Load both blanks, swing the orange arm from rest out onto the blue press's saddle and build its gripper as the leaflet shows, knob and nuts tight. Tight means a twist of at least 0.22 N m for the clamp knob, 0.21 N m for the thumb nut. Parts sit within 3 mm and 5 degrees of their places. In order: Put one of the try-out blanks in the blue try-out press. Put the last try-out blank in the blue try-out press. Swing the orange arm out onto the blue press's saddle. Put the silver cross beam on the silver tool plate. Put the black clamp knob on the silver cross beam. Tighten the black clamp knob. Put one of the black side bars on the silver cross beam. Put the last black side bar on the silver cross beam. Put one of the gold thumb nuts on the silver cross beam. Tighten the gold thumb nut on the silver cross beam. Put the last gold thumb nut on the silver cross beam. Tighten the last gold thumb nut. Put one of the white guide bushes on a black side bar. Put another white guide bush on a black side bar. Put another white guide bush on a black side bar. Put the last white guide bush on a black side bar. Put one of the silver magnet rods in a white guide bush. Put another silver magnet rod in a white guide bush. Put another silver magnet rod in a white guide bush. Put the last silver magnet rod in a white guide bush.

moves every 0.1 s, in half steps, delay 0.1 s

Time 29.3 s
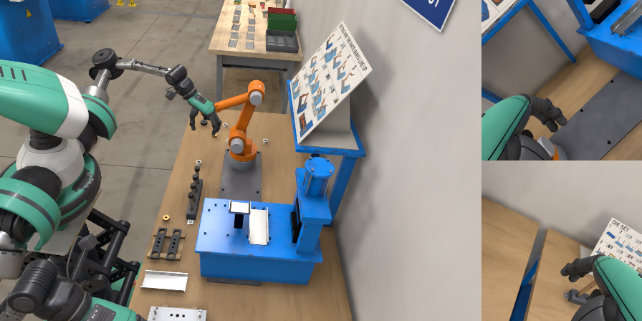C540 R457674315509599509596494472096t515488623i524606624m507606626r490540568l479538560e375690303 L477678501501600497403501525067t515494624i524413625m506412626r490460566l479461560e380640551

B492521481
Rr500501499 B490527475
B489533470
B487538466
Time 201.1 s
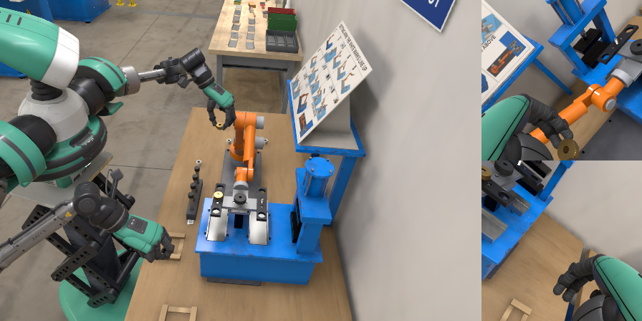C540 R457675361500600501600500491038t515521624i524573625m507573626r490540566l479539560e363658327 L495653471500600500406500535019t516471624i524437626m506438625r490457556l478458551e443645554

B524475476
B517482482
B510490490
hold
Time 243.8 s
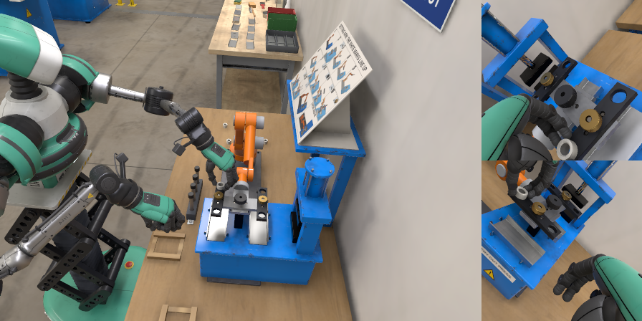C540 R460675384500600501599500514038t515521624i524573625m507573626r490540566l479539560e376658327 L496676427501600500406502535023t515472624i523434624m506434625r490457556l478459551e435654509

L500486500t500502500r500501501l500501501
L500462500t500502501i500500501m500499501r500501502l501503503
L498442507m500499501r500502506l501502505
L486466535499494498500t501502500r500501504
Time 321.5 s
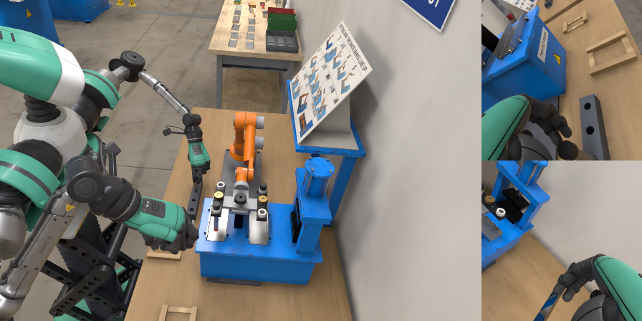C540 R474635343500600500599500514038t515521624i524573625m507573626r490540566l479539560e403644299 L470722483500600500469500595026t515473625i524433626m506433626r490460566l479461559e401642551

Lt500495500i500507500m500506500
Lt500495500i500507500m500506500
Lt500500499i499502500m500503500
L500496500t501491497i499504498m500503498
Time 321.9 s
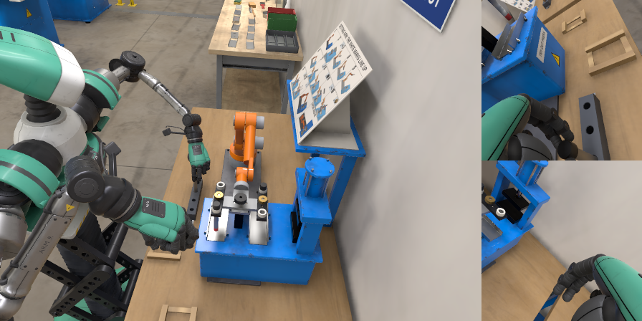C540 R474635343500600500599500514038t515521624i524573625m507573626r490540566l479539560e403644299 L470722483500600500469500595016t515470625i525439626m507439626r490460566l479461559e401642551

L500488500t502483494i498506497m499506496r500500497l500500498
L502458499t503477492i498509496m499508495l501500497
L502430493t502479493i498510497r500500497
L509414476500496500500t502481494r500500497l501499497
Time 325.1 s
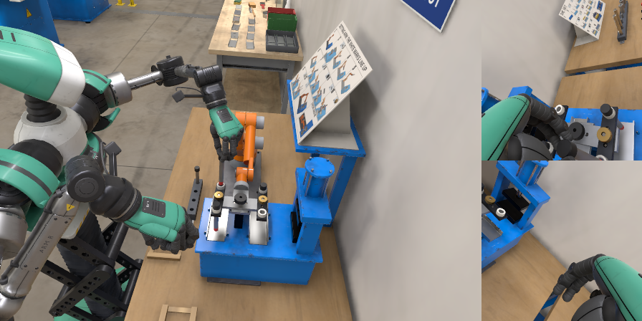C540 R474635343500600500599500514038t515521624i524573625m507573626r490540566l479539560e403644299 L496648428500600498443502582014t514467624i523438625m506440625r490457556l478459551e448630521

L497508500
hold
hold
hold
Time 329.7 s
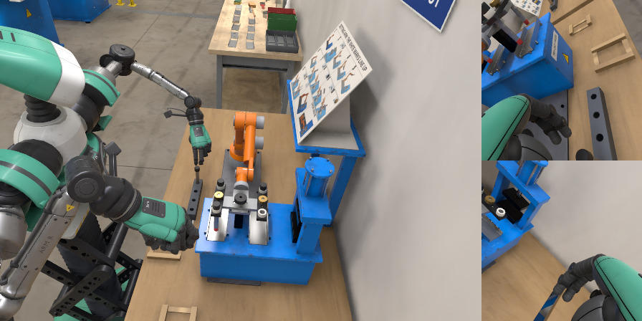C540 R474635343500600500599500514038t515521624i524573625m507573626r490540566l479539560e403644299 L470710496500600500468501595028t515474624i524431626m506432625r490460566l479461560e392636553

hold
L503528500501502502500
L503556500
L503558500
L501542502
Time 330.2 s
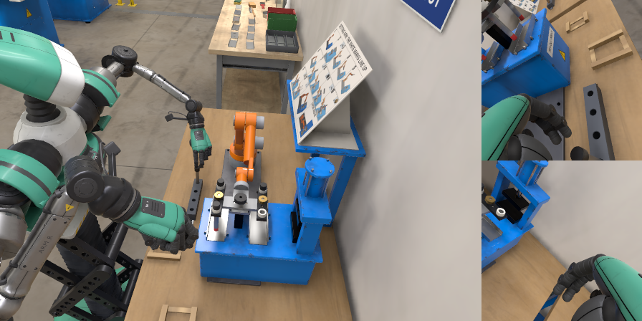C540 R474635343500600500599500514038t515521624i524573625m507573626r490540566l479539560e403644299 L470716496500600500469500595028t515474624i524431626m506432625r490460566l479461560e395638552

L498522501502502499500
L499506498
hold
hold
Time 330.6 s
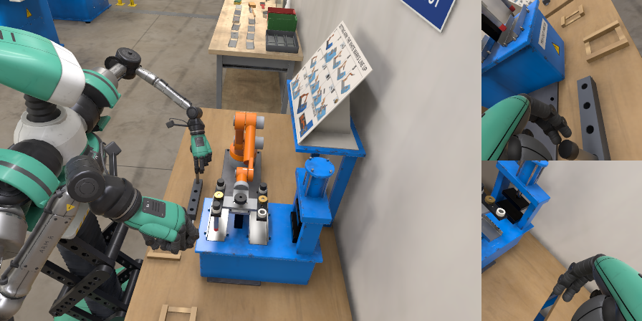C540 R474635343500600500599500514038t515521624i524573625m507573626r490540566l479539560e403644299 L470722496500600501470499595028t515474624i524431626m506432625r490460566l479461560e397639552

L500500500500498500500t500497500i500504500m501502501
L498502501498498501500t500495500i500506499m501504500
Li500506500m500505500
Lt500496500i500506500m500506500
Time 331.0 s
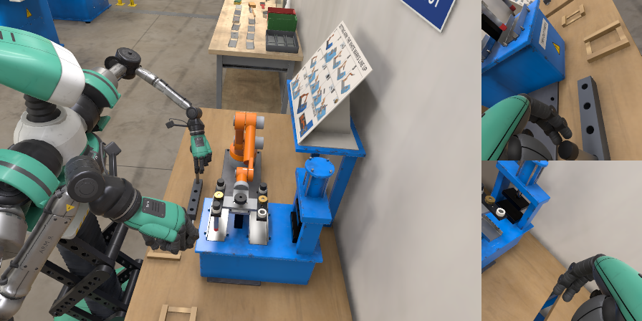C540 R474635343500600500599500514038t515521624i524573625m507573626r490540566l479539560e403644299 L470722496500600500469500595025t515473624i524433626m506433625r490460566l479461560e397639552

Lt500496500m500505500
Lt500501500i500500499m500505500
L500496500t500498499i500503499m500501499
L500486500t501490497i499506498m500503498r500500498l500500499
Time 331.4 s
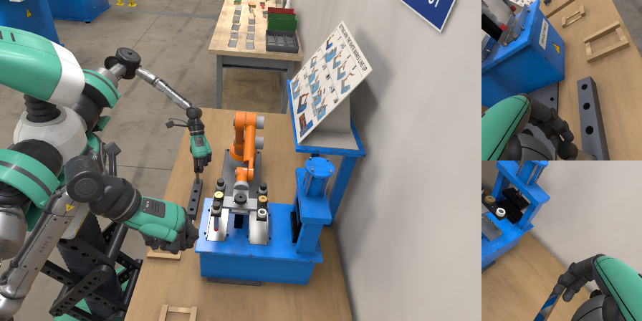C540 R474635343500600500599500514038t515521624i524573625m507573626r490540566l479539560e403644299 L470722496500600500469500595017t515470625i524438626m507439626r490460566l479461560e397639552

L500456497t502483495i499509498m499505497r500500497l500500497
L504426492500498500500l501500497
L515410479500494500500t502484496m500506498r500500497
L526406461500492500500t502484495i498510497m500507498r500500497l501499497
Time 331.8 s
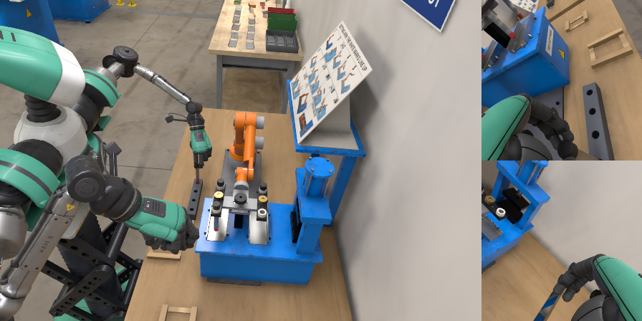C540 R474635343500600500599500514038t515521624i524573625m507573626r490540566l479539560e403644299 L471713495500600500469500595014t515468624i525439626m506440625r490460564l479461557e395637552

L535410450500490500500t502482494i497512496m500508497
L540412446500488500500t502481493r500500497l500500498
L541412445500486500500r500499497l500500498
L539412444500486500500l500500498
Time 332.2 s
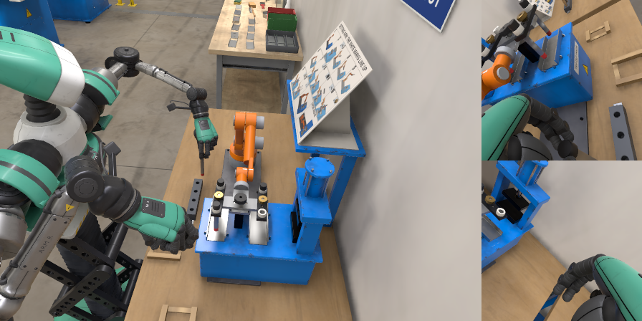C540 R474635343500600500599500514038t515521624i524573625m507573626r490540566l479539560e403644299 L477693486500600500462500592014t515468624i524439626m506440625r490460561l479460554e399638552

L539412444498488501500r500499497l500499498e564500485
L539412444500488500500
L541412445500486500500
L540414443500486500500t502482494r500499499l500499499
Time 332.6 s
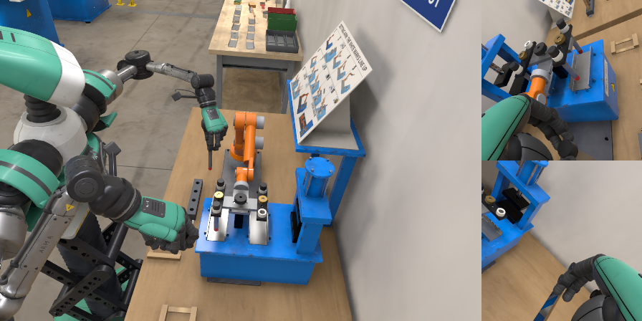C540 R474635343500600500599500514038t515521624i524573625m507573626r490540566l479539560e403645299 L486674474500600500453500588014t515468624i524439626m506440625r490459557l478460552e413638548

L539414444499488498500
L539412444499488498500
L540414443500488500500i498513496r500499499
L542418439500486500500e567462446
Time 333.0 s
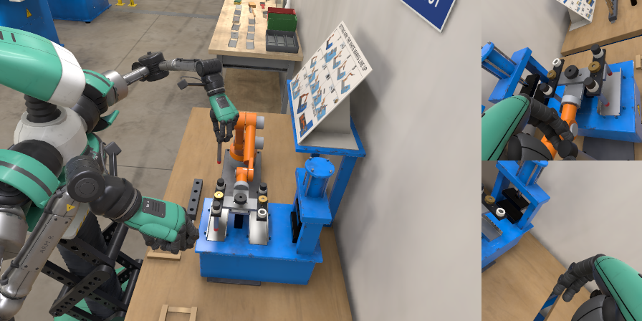C540 R474635343500600500599500514038t515521624i524573625m507573626r490540566l479539560e403645299 L494658463500600500445500584014t515468624i524439626m506440625r490458557l478459551e429635540

L543426431499486498500
L546436424500486497500
L547452416502486499500
L550466409500486500500
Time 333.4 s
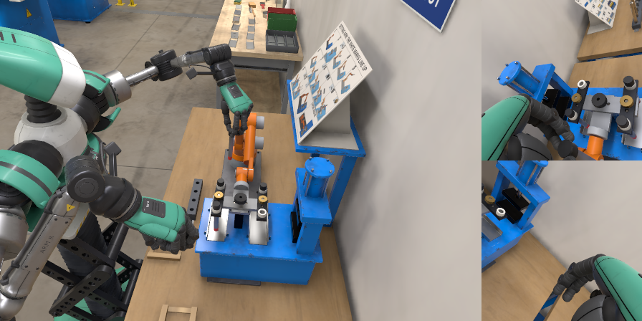C540 R474635343500600500599500514038t515521624i524573625m507573626r490540566l479539560e403645299 L504639447500600500436500577014t515468624i525439626m506440625r490457556l478459551e443627526

L549480404499486498500
L551492403500486497500e536472411
L549504402500486497500e530476409
L547510401499486498500e527482401
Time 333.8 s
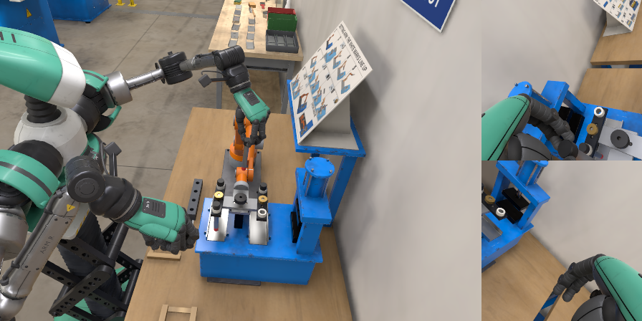C540 R474635343500600500599500514038t515521624i524573625m507573626r490540566l479539560e403645299 L515634426499600500428499569014t515468624i525439626m506440625r490457556l478459551e454620507

L548516403499488498500e518492400
L547520408500488497500
L533534436500492497500
L516544468i497513495m500507497
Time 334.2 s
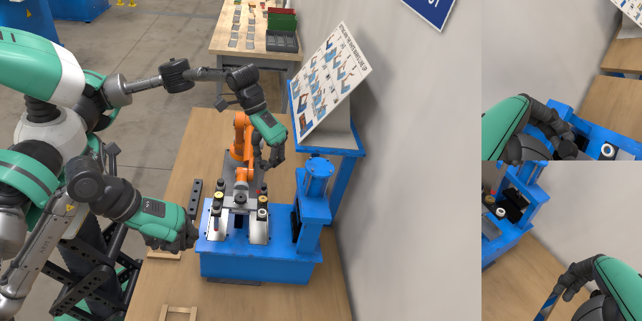C540 R474635343500600500599500514038t515521624i524573625m507573626r490540566l479539560e403645299 L525637406499600500422499562014t515468624i525439626m506440625r490457556l478459551e458617484

L507532492498498497500
hold
hold
hold
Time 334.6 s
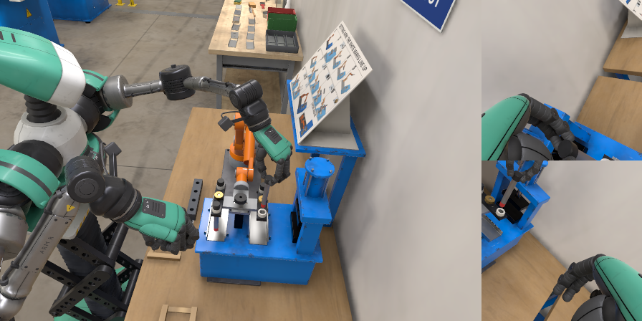C540 R474635343500600500599500514038t515521624i524573625m507573626r490540566l479539560e403645299 L528643401500600500420500561014t515468624i524440626m506440625r490457556l478459551e459620481

L496514501496500498500
L494528502492500499500
L497526502494500499500
L502512503
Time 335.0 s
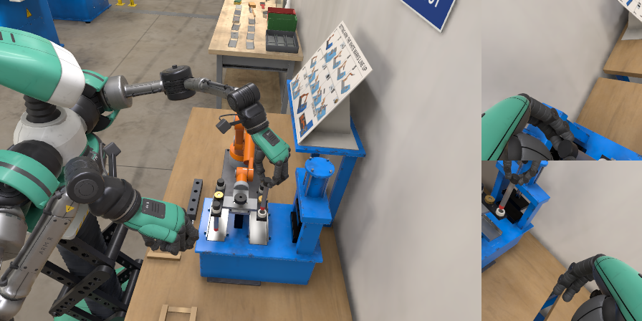C540 R474635342500600500599500514038t515521624i524573625m507573626r490540566l479539560e403645299 L527646401501600497421503561014t515468624i524440626m507440625r490457556l478459551e460622484

L503508500
L503508500
L500508500
L497506500
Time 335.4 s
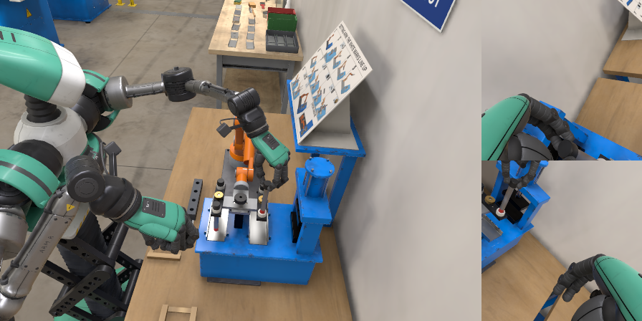C540 R474635343500600500599500514038t515521624i524573625m507573626r490540566l479539560e403645299 L528648401501600496421503561014t515468624i524440626m507440625r490457556l478459551e460624485

L498504501
hold
hold
Li497514494
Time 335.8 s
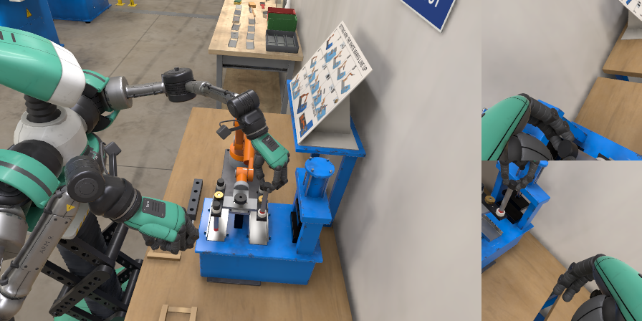C540 R474635343500600500599500514038t515521624i524573625m507573626r490540566l479539560e403645299 L527649401501600496421504561014t515468624i524440626m507440625r490457556l478459551e460624485

L499504498
L500530500
L498562501e502526516
L498582501e501532519
L498586501e502536516
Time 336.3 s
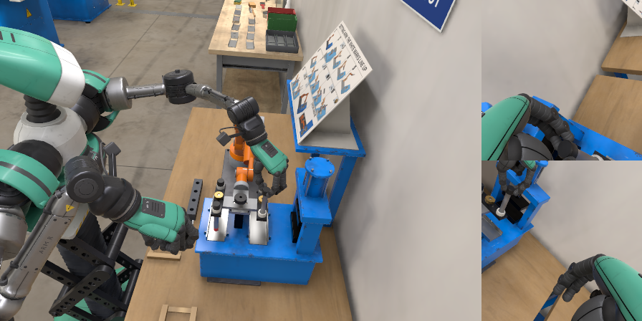C540 R474635343500600500599500514038t515521624i524573625m507573626r490540566l479539560e403645299 L527656401501600496421503561014t515468624i524440625m506440625r490457556l478459551e460627487

L500576503e501536512
L498560501e500528507
L500530500e501512502
L500512500
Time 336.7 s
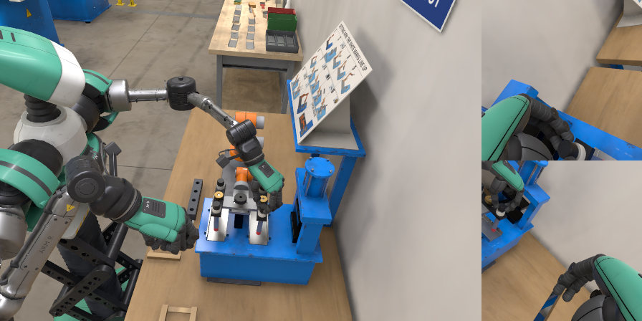C540 R474635343500600500599500514038t515521624i524573625m507573626r490540566l479539560e403644299 L527672401501600496421504561014t515468624i524440625m507440625r490457556l478459551e461634489

L501510502500500500500m500505498
hold
L501508502t502486496i498510497m500504499
L500504500t501495499i499503499m500501500
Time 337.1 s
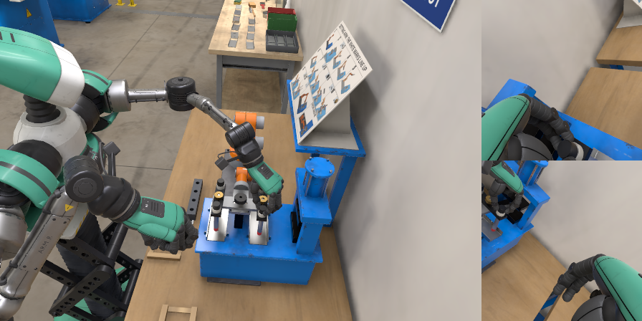C540 R474635343500600500599500514038t515521624i524573625m507573626r490540566l479539560e403645299 L527673401502600495421505561014t515468624i524440625m507440625r490457556l478459551e461635489

L500502500t500501500i500499500m500499500
L500502500t500501500i500499500m500499500
Lt500502500i500498500m500498500
Lt500502500i500498500m500498500
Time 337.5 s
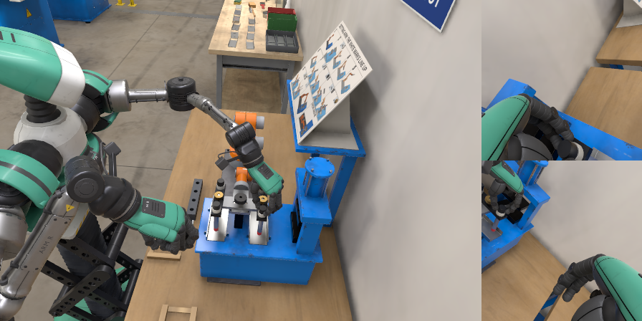C540 R474635343500600500599500514038t515521624i524573625m507573626r490540566l479539560e403645299 L527673401502600495421504561017t514470624i525438625m507439625r490457556l478459551e461635489

L499498498t500505500i500494500m500494500r500501501l500501501
L499494498i499495500r500503503l501502503
L500486500t501502500r500502506l501502505
L500462503r500501504
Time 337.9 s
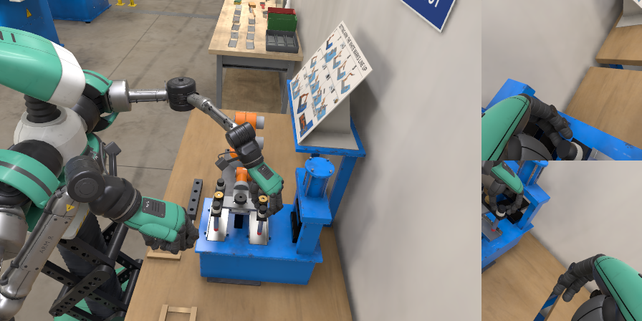C540 R474635343500600500599500514038t515521624i524573625m507573626r490540566l479539560e403645299 L527673401502600496421504561026t514474624i524433625m507434625r490459557l478460552e461634489

L496440508r500500503
L482444533502496499500r500500502l500500502
L469466565503490500500r500500502e486480565
L458490588501486502500r500500502l500500502e476488589
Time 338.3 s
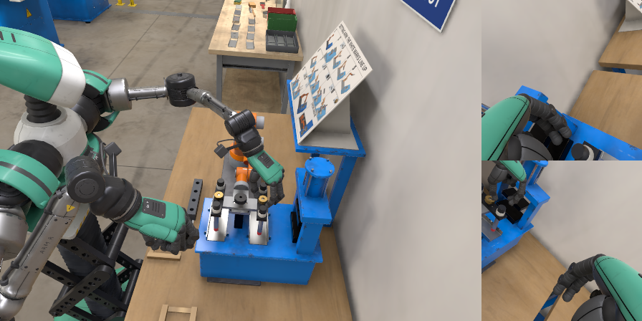C540 R474635342500600500599500514038t515521624i524573625m507573626r490540566l479539560e403645299 L526663404502600496420504560028t515475624i524432625m507432625r490460562l479461556e460631492

L454510596501486502500r500500502l500500502
L452520597502486503500r500500502
L452522597502486503500r500500502
L454522596502486503500
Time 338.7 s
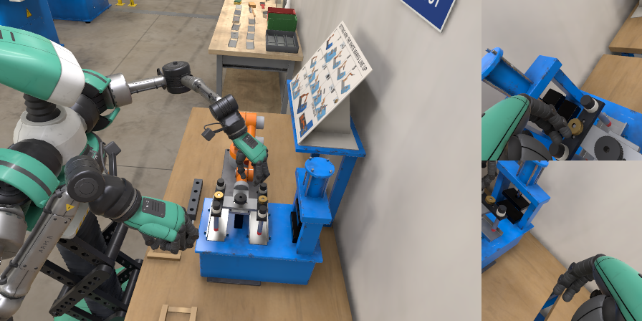C540 R474635343500600500599500514038t515521624i524573625m507573626r490540566l479539560e403644299 L516664424502600497414503551028t515475624i524432625m507432625r490460565l478461559e453630512

L454522596502486503500
L452520597502486503500e438502575
L452520597502486503500
L452520597502486503500
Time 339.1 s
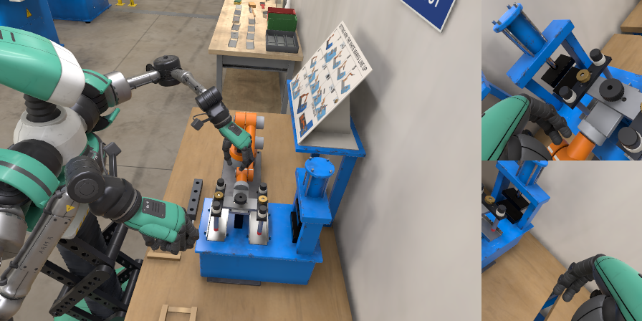C540 R474635343500600500599500514038t515521624i524573625m507573626r490540566l479539560e403644299 L506668444502600498409502542028t515475624i524432625m507432625r490460566l478461559e441632530

L452522597502486503500
L454520596502486503500
L456520592502488503500
L463516574501490502500
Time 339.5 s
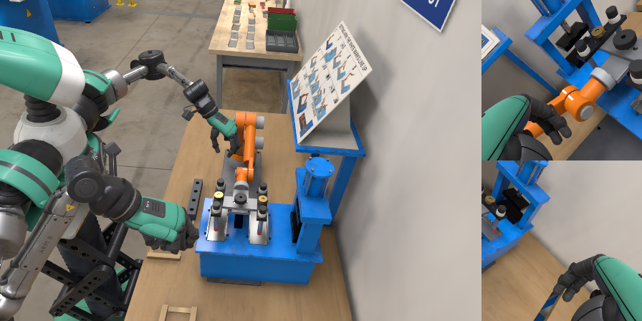C540 R474635343500600500599500514038t515521624i524573625m507573626r490540566l479539560e403644299 L496673465501600499405501532028t515475624i524432625m507432625r490460566l478461559e424635544

L472512553501492502500
L486506528
L497502510
hold
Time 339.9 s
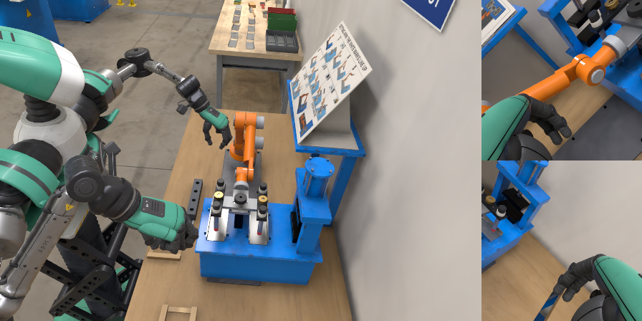C540 R474635343500600500599500514038t515521624i524573625m507573626r490540566l479539560e403644299 L490675477500600500404500526028t515475624i524432625m507432625r490460566l478461559e411636549

hold
hold
hold
hold
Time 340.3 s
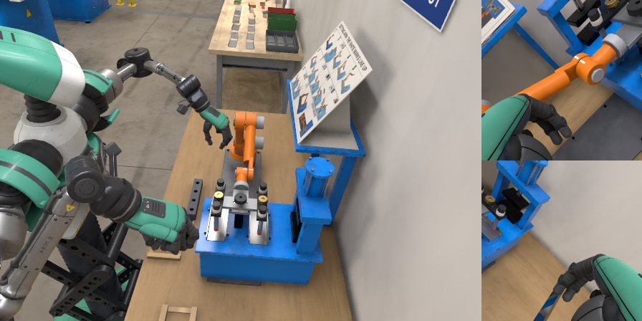C540 R474635343500600500599500514038t515521624i524573625m507573626r490540566l479539560e403644299 L490675478500600500404500526028t515475624i524432625m507432625r490460566l478461559e411636549

hold
hold
hold
hold
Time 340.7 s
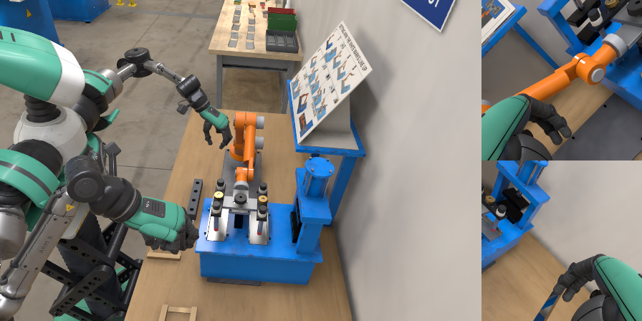C540 R474635343500600500599500514038t515521624i524573625m507573626r490540566l479539560e403644299 L490675478500600500404500526028t515475624i524432625m507432625r490460566l478461559e411636549

hold
hold
hold
hold
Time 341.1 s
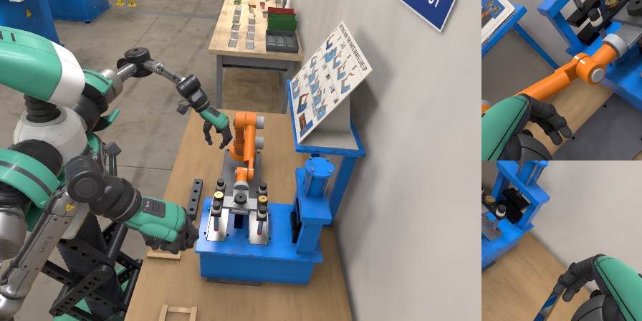C540 R474635343500600500599500514038t515521624i524573625m507573626r490540566l479539560e403644299 L490675478500600500404500526028t515475624i524432625m507432625r490460566l478461559e411636549

done
